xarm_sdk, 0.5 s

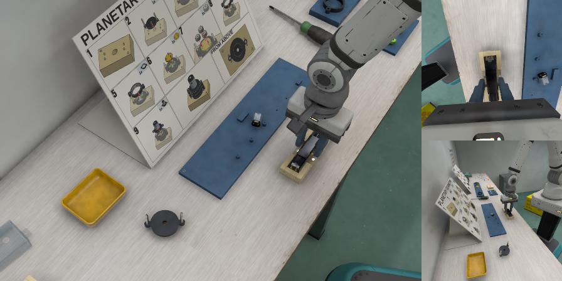R 409 -144 37, 1 1 -100, 90 -43 0, 31. Base. Camera 528 542 955, 6 -58 -81, -99 -15 3
arm.set_servo_cartesian([408.7, -143.6, 37.3, 179.8, -0.4, 64.3])
arm.set_gripper_position(238)
base.move(0.0, 0.0, 0.0)

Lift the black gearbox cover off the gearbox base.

arm.set_servo_cartesian([415.0, -129.9, 38.0, 179.8, -0.4, 64.3])
